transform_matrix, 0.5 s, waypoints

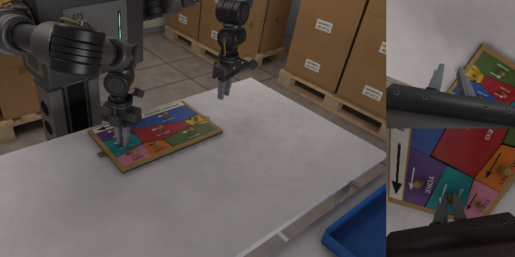R 324 -61 28, 1 0 -100, 89 45 1, 11. L 401 318 99, 0 0 -100, 15 -99 0, 28. Base. Camera 1060 -563 691, -55 62 -57, 71 70 8
right matrix: -0.447 0.894 0.006 0.324 0.894 0.447 0.001 -0.061 -0.002 0.006 -1.000 0.028; gripper: 0.011
left matrix: 0.988 0.154 0.000 0.401 0.154 -0.988 0.002 0.318 0.000 -0.002 -1.000 0.099; gripper: 0.028
base: 0.000 0.000 0.000

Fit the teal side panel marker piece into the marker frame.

right matrix: -0.447 0.895 0.001 0.324 0.895 0.447 0.003 -0.062 0.002 0.002 -1.000 0.038; gripper: 0.028
left matrix: 0.988 0.155 0.002 0.401 0.155 -0.988 0.000 0.318 0.002 0.000 -1.000 0.099
